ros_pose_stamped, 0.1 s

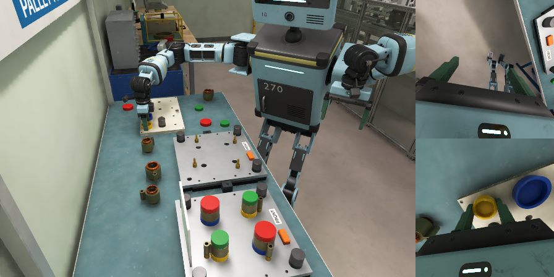R 499 -514 908, 0 0 -100, -79 -61 0, 49. L 373 294 1127, 0 0 -100, 0 -100 0, 110. Base. Camera 1296 372 1589, -69 -46 -55, -55 83 0
right_pose: {position: {x: 0.4990, y: -0.5144, z: 0.9081}, orientation: {x: -0.897, y: 0.443, z: 0.002, w: 0.000}}
right_gripper: {position: 0.0490}
left_pose: {position: {x: 0.3729, y: 0.2941, z: 1.1269}, orientation: {x: -1.000, y: 0.000, z: 0.000, w: 0.000}}
left_gripper: {position: 0.1100}
base: {forward: 0.0000, left: 0.0000, turn_left: 0.000}

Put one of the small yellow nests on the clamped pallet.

right_pose: {position: {x: 0.4990, y: -0.5144, z: 0.9171}, orientation: {x: -0.897, y: 0.442, z: 0.002, w: 0.000}}
right_gripper: {position: 0.0392}
left_pose: {position: {x: 0.3732, y: 0.2938, z: 1.1271}, orientation: {x: -1.000, y: 0.000, z: 0.000, w: 0.000}}
base: {forward: -0.0001, left: -0.0002, turn_left: 0.000}
